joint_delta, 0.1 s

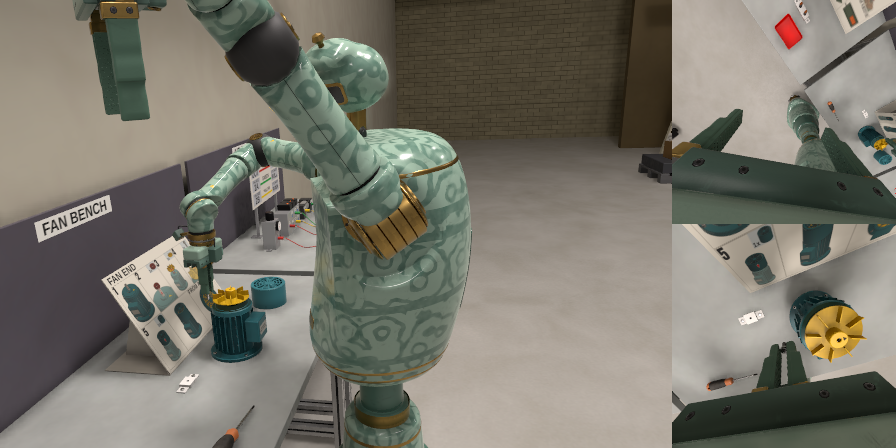R joints 105 60 -121 119 -118 80 -117, 386 -285 221, 2 1 -100, -46 -89 -2, 9. L joints 150 6 97 46 -37 164 63, 338 510 718, 0 0 -100, 33 -94 0, 110. Torso joints 453. Base. Camera 226 1000 732, -14 -95 -28, -99 16 -5

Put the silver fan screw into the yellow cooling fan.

R570596448556490535245491 B500500500
